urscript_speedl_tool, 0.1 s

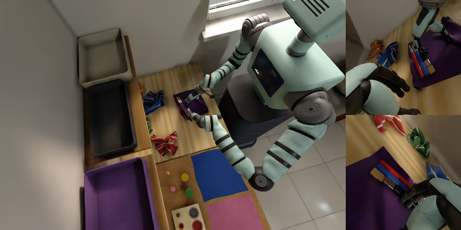R 66 942 497, -5 100 -1, -95 -5 -32, 52, tips 13 5 104, 17 70 105, 3 69 105. L 73 857 325, 0 100 0, 69 0 -72, 30, tips 13 -18 105, 18 -60 106, 3 -61 105. Base. Camera 955, -6 92 40, 100 7 0

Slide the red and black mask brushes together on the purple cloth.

speedl(in_tool([0.001, -0.003, -0.050, 0.00, 0.00, 0.00]), a=5) # right
rq_move(73) # right
set_thumb([0.000, 0.000, 0.000]) # right
set_index([0.000, 0.000, 0.000]) # right
set_middle([0.000, 0.000, 0.000]) # right
speedl(in_tool([0.000, 0.000, 0.000, 0.00, 0.00, 0.00]), a=5) # left
rq_move(160) # left
set_thumb([0.000, 0.000, 0.000]) # left
set_index([0.000, 0.000, 0.000]) # left
set_middle([0.000, 0.000, 0.000]) # left
set_base([0.000, 0.000, 0.00])
